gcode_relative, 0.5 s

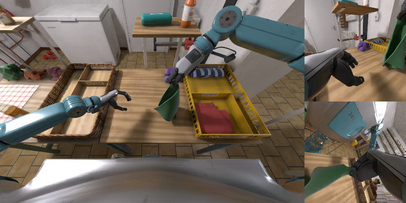R 418 -93 275, 10 27 -96, -66 74 13, 0, tips 18 41 123, 21 54 125, 4 55 125. L 410 137 118, -5 -66 -75, -96 23 -13, 42, tips 15 -18 124, 21 -75 125, 4 -76 125. Base. Head 0 57. Camera 126 0 583, 54 0 -84, 0 -100 0

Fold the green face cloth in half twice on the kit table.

T2 G91 G1 X3.5 Y-85.1 Z8.8 A-5.4 B9.1 C-7.9 S25.6
T2 M100 (thumb) 1.1 -9.6 -1.0
T2 M100 (index) 0.0 6.7 -0.5
T2 M100 (middle) 0.0 6.1 -0.5
